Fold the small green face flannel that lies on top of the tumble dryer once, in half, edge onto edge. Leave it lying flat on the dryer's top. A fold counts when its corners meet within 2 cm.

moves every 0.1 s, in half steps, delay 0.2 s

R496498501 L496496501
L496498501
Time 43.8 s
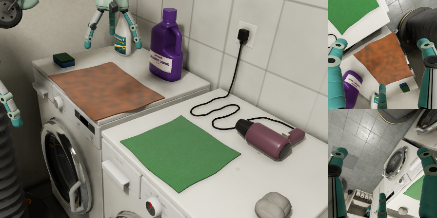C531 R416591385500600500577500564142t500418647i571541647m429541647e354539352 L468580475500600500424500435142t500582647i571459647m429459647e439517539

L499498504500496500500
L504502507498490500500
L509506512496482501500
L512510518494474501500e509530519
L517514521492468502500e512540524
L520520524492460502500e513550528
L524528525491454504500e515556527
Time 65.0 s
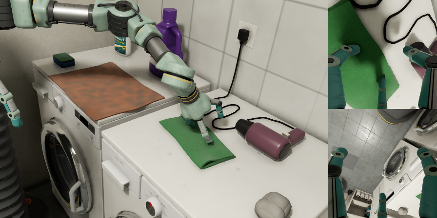C531 R416591385500600500577500564142t500418647i571541647m429541647e354539352 L545639458548583528571444542096t500554647i550472646m451472646e473567493

Li497501500m503501500
L498492500
L498476500
L496456501i498500500
L496442501i500500499m499500500
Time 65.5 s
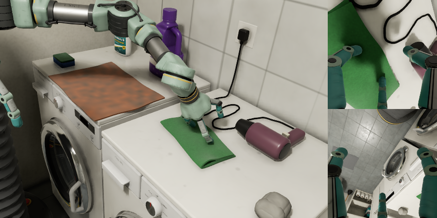C531 R416591385500600500576500564142t500418647i571541647m429541647e354539352 L545639458548583529571444542092t500554647i547473647m454473647e473567493

L494438499i501500500
L488440495499500502500
L481440488496500507500
L472440478496500507500e497462488
L462440470496500507500e497462486
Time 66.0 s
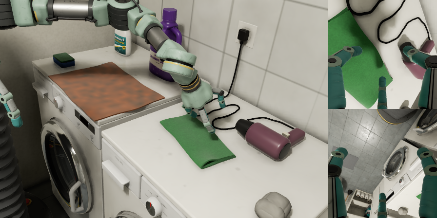C531 R416591385500600500576500564142t500418647i571541647m429541647e354539352 L544629457548583528571444542092t500554647i547473647m454474647e472562494

L449442461496500507500
L441442452496498509500
L433442444496500509500
L425442438496500509500
L418442431496500507500
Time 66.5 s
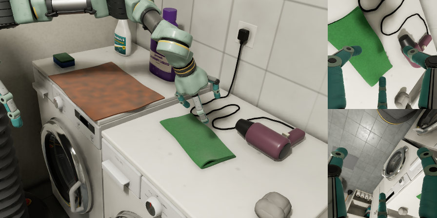C531 R416591385500600500577500564142t500418647i571541647m429541647e354539352 L536616450543587525575450544092t500554647i547473647m454473647e471553494

L418448433496500507500
L442464454
L471482480
L491494498
hold
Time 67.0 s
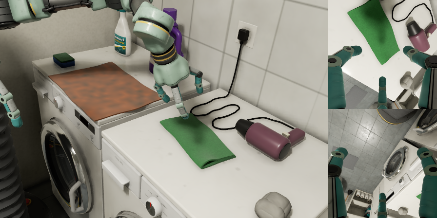C531 R416591385500600500576500564142t500418647i571541647m429541647e354539353 L520605436538590522577456546092t500554647i547473647m454473647e470545488

hold
hold
hold
hold
hold
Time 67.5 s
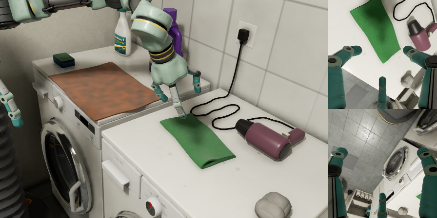C531 R416591385500600500576500564142t500418647i571541647m429541647e354539353 L520605436538590522577456546092t500554647i547473647m454473647e470545488

hold
hold
hold
hold
hold
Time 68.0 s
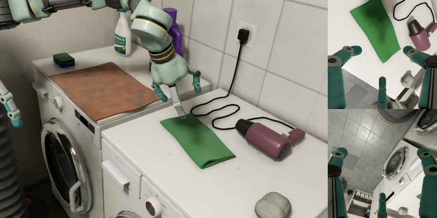C531 R416591385500600500577500564142t500418647i571541647m429541647e354539353 L520605436538590522577456546092t500554647i547473647m454473647e470545488

hold
hold
hold
hold
hold
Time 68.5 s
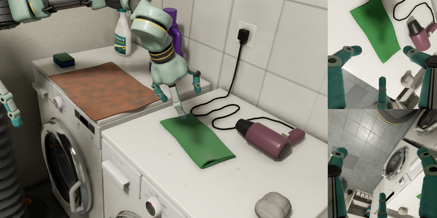C531 R416591385500600500576500564142t500418647i571541647m429541647e354539353 L519605436538590522577456546092t500554647i547473647m454473647e470545488

done
